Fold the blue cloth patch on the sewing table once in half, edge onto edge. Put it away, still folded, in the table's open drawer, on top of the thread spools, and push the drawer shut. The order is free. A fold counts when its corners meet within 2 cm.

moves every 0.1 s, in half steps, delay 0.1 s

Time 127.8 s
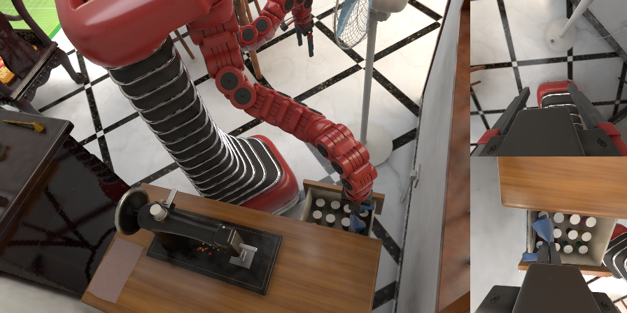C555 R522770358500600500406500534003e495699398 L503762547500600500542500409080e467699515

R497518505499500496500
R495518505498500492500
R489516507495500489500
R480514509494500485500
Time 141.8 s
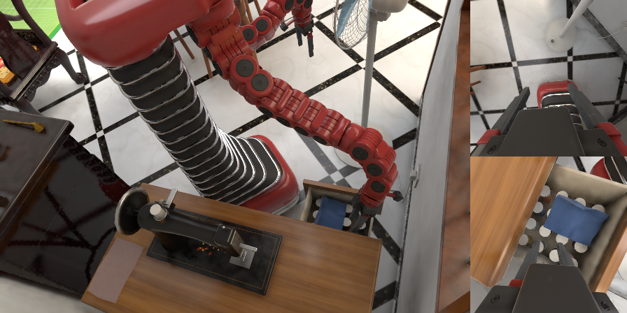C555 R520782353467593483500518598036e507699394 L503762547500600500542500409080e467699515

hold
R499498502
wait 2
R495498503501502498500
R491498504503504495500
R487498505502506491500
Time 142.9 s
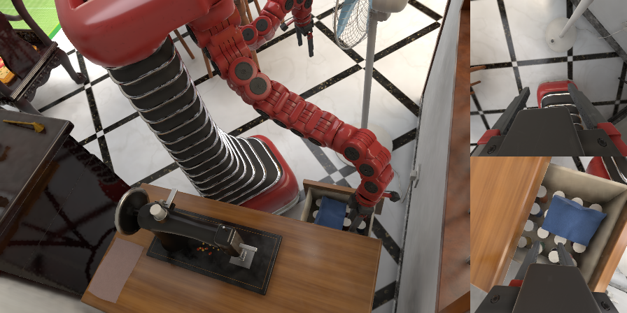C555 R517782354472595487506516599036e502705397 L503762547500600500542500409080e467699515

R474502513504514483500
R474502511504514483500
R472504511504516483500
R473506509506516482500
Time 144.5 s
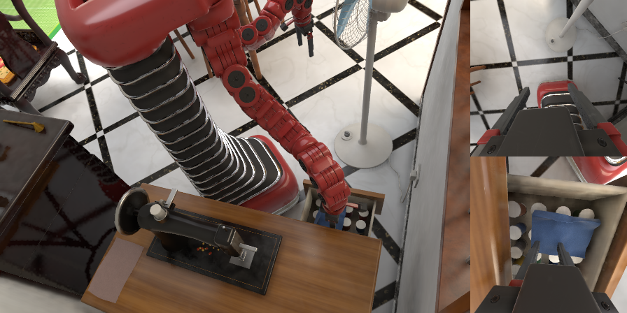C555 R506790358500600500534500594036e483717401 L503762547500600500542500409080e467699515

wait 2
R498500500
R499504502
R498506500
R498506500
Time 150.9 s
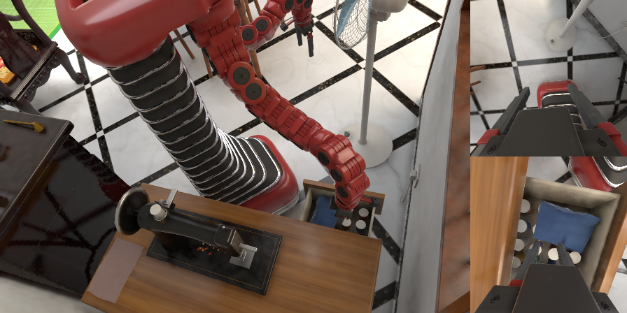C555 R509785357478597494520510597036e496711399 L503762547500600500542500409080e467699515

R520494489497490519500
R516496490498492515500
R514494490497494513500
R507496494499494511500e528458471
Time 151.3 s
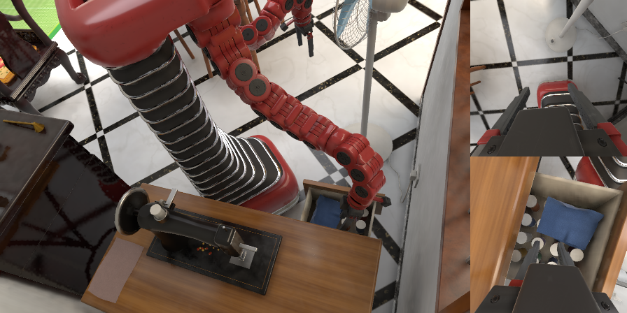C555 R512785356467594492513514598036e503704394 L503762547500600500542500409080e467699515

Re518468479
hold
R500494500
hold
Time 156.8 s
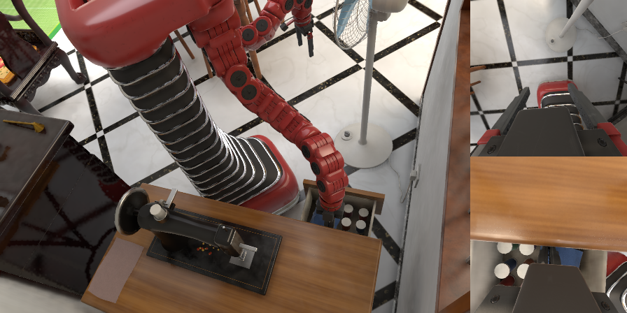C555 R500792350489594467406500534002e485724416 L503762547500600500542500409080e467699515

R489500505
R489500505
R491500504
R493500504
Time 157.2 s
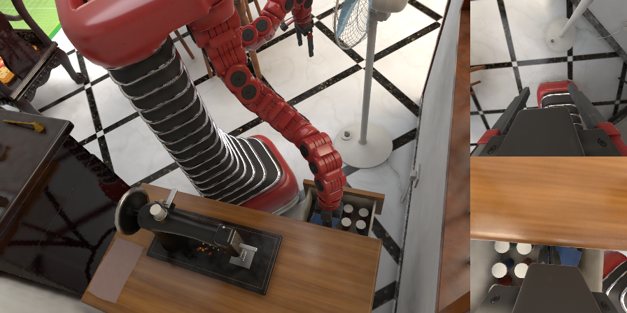C555 R498792350489594468406500534002e484724417 L503762547500600500542500409080e467699515

R493500504
hold
hold
hold
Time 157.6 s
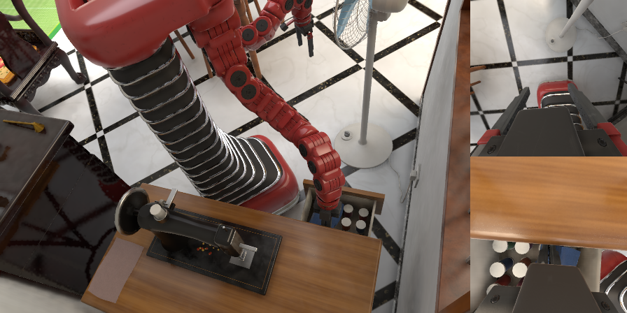C555 R497792351488594468406500534002e484725417 L503762547500600500542500409080e467699515

hold
R499492502
R499484502
R500478502500504500500
R502478501500508498500
R509480502499518496500
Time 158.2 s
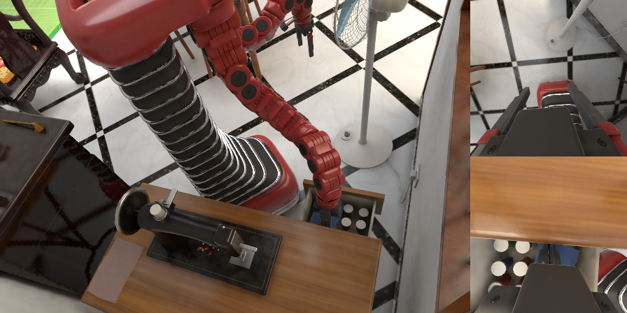C555 R498790351488594468406500535002e484724418 L503762547500600500542500409080e467699515

R515482501501526494500
R524482498500534492500
R533482498500538492500
R540484496500540490500
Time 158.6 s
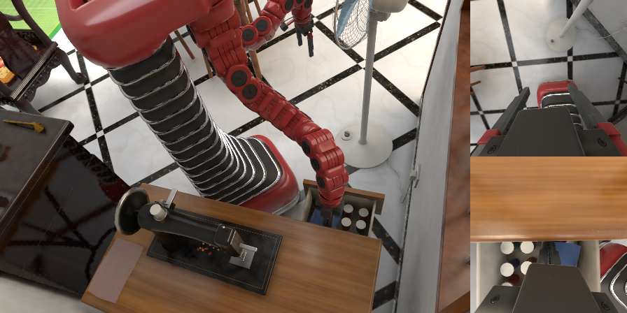C555 R500787351487594469412503548002e488721416 L503762547500600500542500409080e467699515

R543486498498542490500
R542490494498544490500
R542496494498546492500
R539498492498546492500
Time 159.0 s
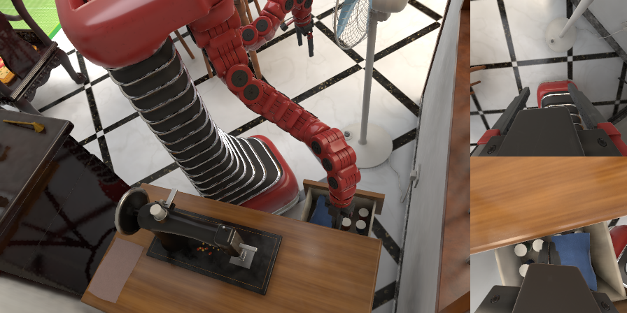C555 R507786350484595472427508567002e493717411 L503762547500600500542500409080e467699515

R538500495496546493500
R538498495496544493500
R534502496497542495500
R533502494497540495500e522456447
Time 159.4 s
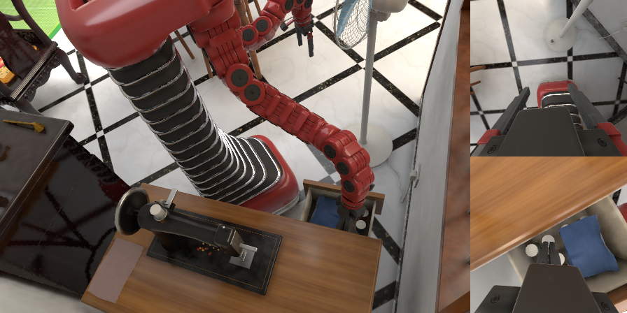C555 R514786349480595475446511584002e497712404 L503762547500600500542500409080e467699515

R530504497497538495500
R526502496497534495500
R522504499499530494500
R520504497499524496500
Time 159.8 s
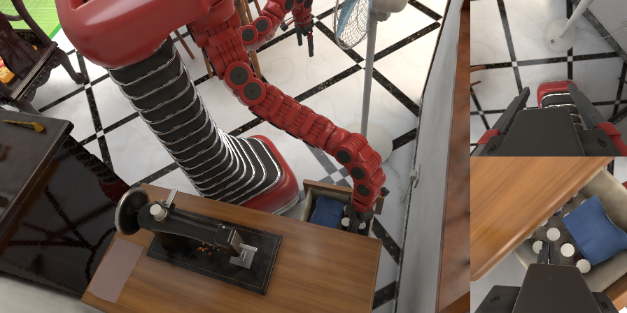C555 R519787348477595477465514593002e501705396 L503762547500600500542500409080e467699515

R514504499499520496500
R509500502500514498500
R504498501
hold
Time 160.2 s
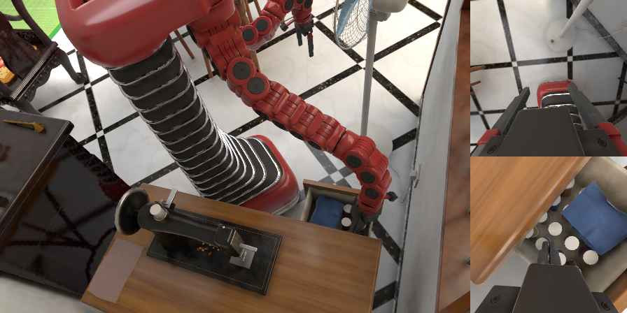C555 R522789348476595479475515596002e504701391 L503762547500600500542500409080e467699515

hold
hold
R494496501502494500500
R490494500502490500500e486506503
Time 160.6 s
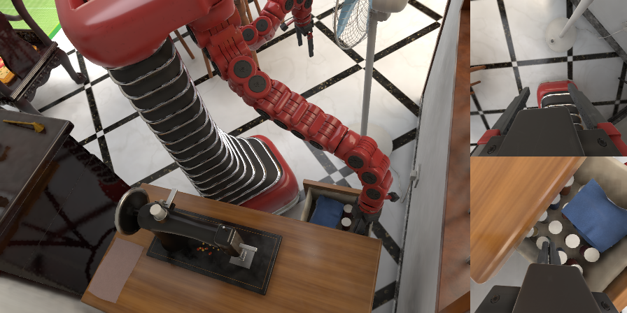C555 R522788348476595479476515596002e505700391 L503762547500600500542500409080e467699515

R486494501502486501500e480512509
R486492501500482502500e479514515
R484490500500478502500
R484488500500476502500
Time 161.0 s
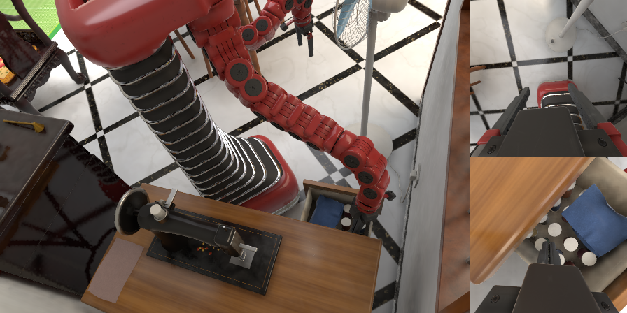C555 R520788348477595478468514594002e501703393 L503762547500600500542500409080e467699515

R478492503502472501500
R476490502502470501500
R472492503503466503500
R472492503503466503500
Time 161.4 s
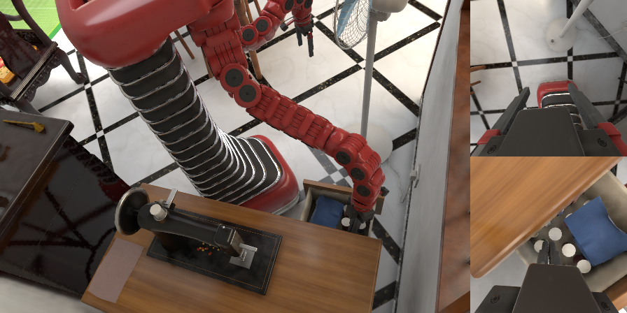C555 R517787348480595476454512588002e497707399 L503762547500600500542500409080e467699515

R467496502503464505500
R469494499501462504500
R467498502501460506500
R465496500501460506500
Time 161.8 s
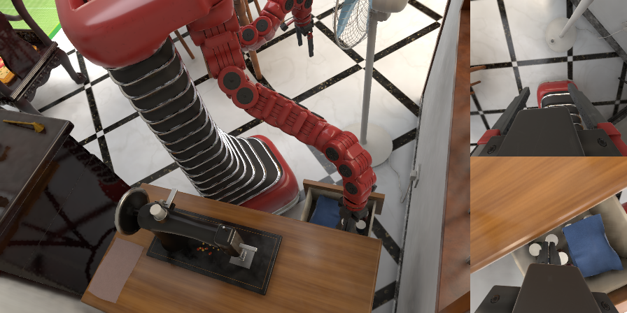C555 R513786348483595474437510577002e495711406 L503762547500600500542500409080e467699515

R464498503502462508500
R463498501502462508500
R461502501500464508500e489510530
R462506503500464508500
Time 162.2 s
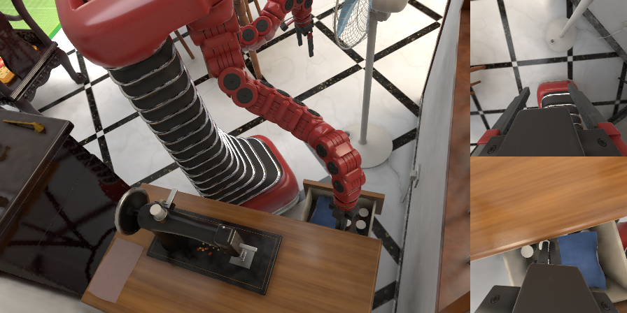C555 R507786348486595471421507561002e492713411 L503762547500600500542500409080e467699515

R462508503500466508500
R466506502500466508500
R474508502500470508500
R480508501499472506500
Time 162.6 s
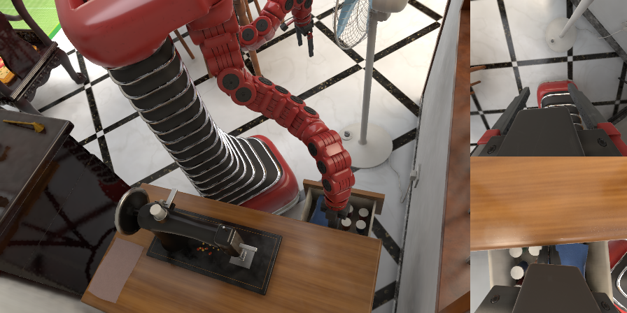C555 R502788349488594469411503545002e490715415 L503762547500600500542500409080e467699515

R486510501499480504500
R490514502501486504500
R492518502
R494518501
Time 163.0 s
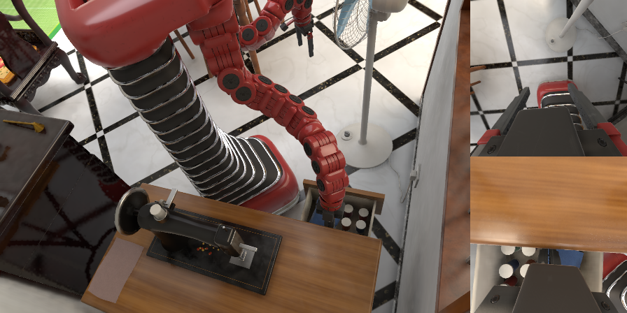C555 R500790349488594468406500535002e489717416 L503762547500600500542500409080e467699515

R496512501
hold
R498500500
hold
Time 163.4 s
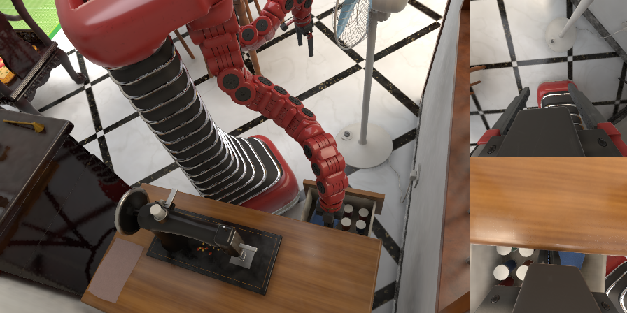C555 R499792349488594468406500534002e489718416 L503762547500600500542500409080e467699515

hold
R496500501
R495500503
R493500504
R491500504
R489500505
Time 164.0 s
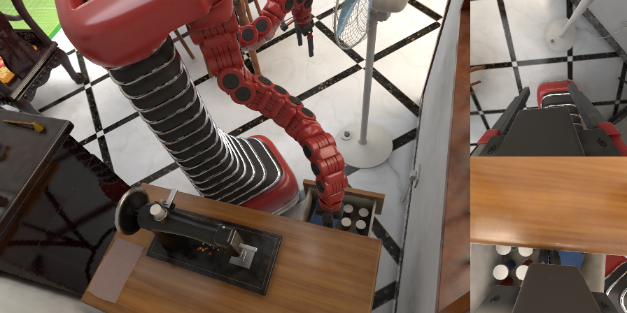C555 R499792349488594468406500534002e488718416 L503762547500600500542500409080e467699515

R487500507
R486500510
R486500512500500500500
R488500511
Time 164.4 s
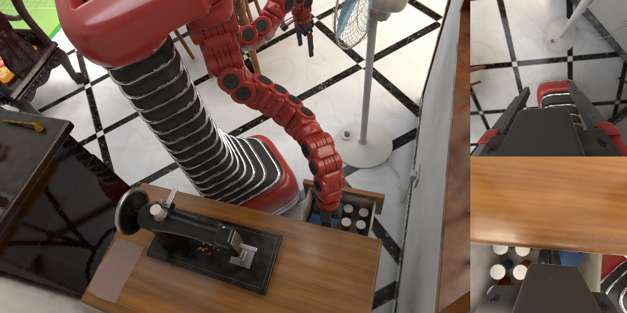C555 R497792350488594468406500534002e488718417 L503762547500600500542500409080e467699515

R488500509
R489500507
R489500505
R491500504
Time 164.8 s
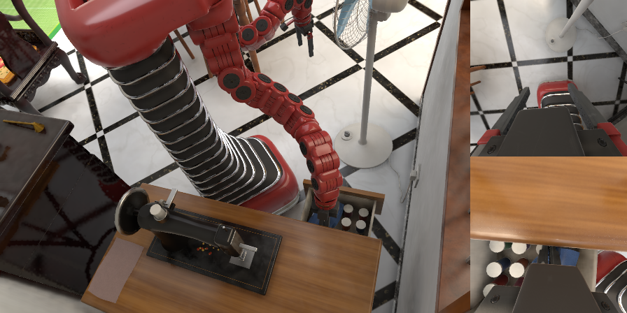C555 R496792351489594468406500534002e488719420 L503762547500600500542500409080e467699515

R493500504
hold
hold
hold
hold
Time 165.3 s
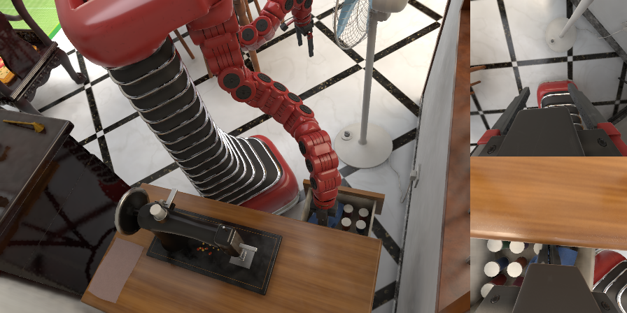C555 R495792352488594468406500534002e488719420 L503762547500600500542500409080e467699515

R500498500
R502498501
R504500501
R506500501
R506500501
R506500501
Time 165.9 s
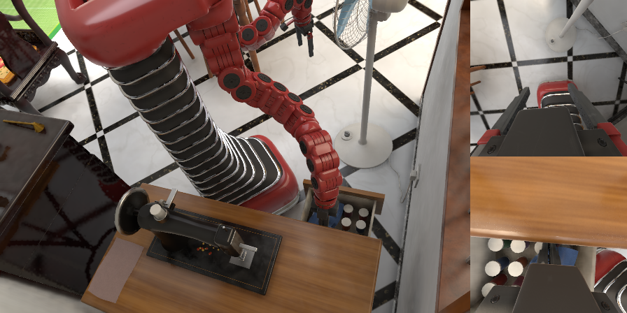C555 R496792352488594468406500534002e488719420 L503762547500600500542500409080e467699515

hold
hold
hold
hold
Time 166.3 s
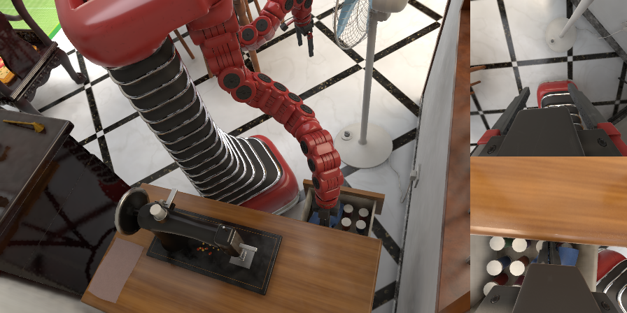C555 R497792352488594468406500534002e488719420 L503762547500600500542500409080e467699515

R500496500
R500492500
R502488500
R502486500
R505488503
R507492504
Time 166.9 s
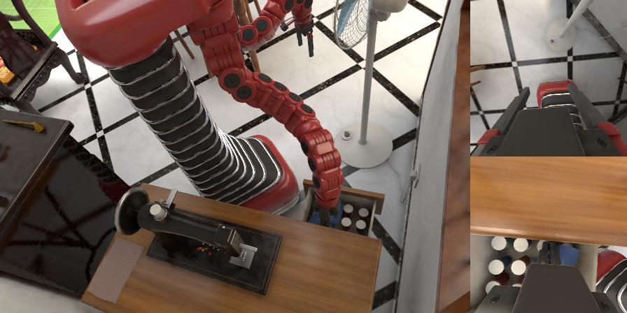C555 R497790352488594468406500534002e489718420 L503762547500600500542500409080e467699515

R510494508
R508496508
R506496507
hold
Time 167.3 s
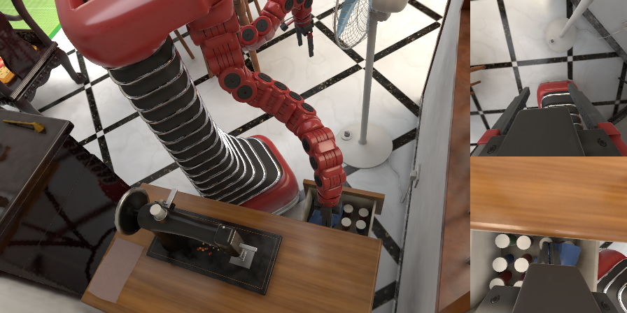C555 R499790353488594468406500534002e489718421 L503762547500600500542500409080e467699515

hold
hold
R500500500
R500504500
R500506500
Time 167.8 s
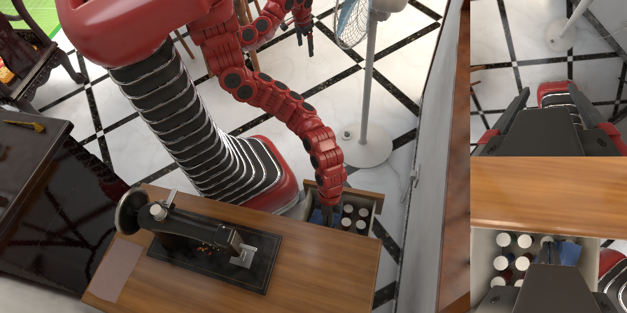C555 R499790353488594468406500534002e490718421 L503762547500600500542500409080e467699515

R500506502
R500506502
R500504502
R500502502
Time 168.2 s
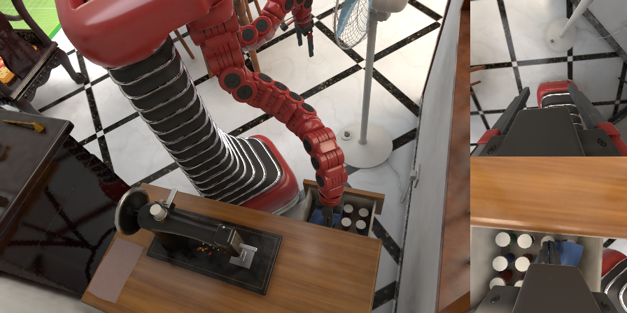C555 R500791353488594468406500534002e489719421 L503762547500600500542500409080e467699515

hold
hold
hold
hold
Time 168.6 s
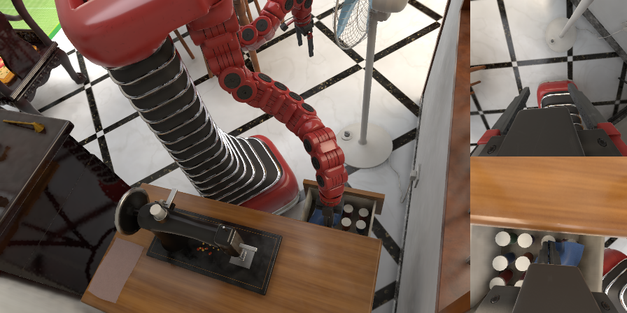C555 R500792354488594468406500534002e489719421 L503762547500600500542500409080e467699515

R497500497
R497500495
R496500493
R496500493
R496500493
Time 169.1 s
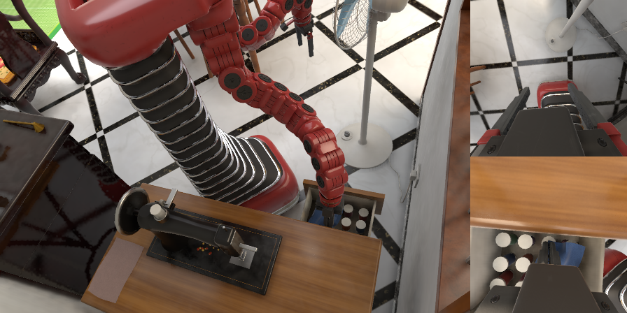C555 R500792353488594468406500534002e489719420 L503762547500600500542500409080e467699515

R496500493
hold
R498500499
hold
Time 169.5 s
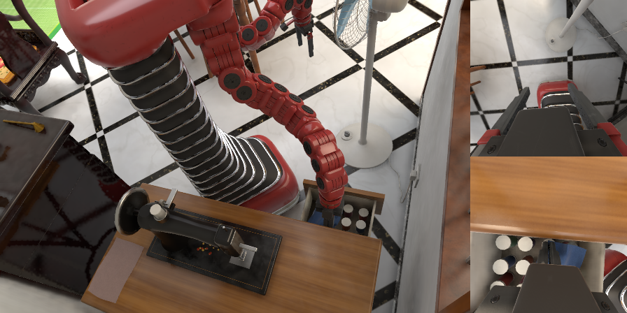C555 R499792352488594468406500534002e489719419 L503762547500600500542500409080e467699515

hold
R499496502
R499492502e505490503
R498488500
R498482500
R498478499
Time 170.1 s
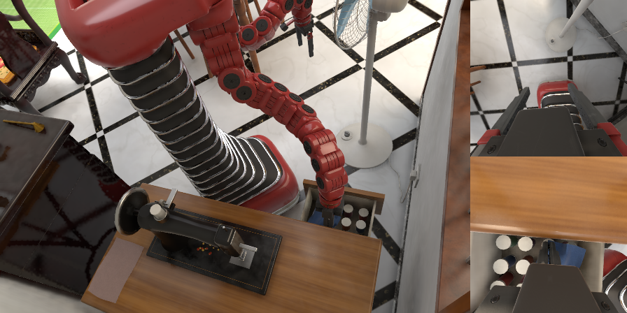C555 R499791352488594468406500534002e490717419 L503762547500600500542500409080e467699515

R500476500
R500476500
R498476500
R498480500
